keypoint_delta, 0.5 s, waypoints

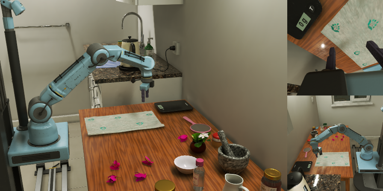R 12 618 1757, 0 100 -1, -28 -1 -96, 72. Base. Camera 739, 0 33 94, 100 1 0

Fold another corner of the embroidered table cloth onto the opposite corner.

R451474410487500502514499496 B500500500
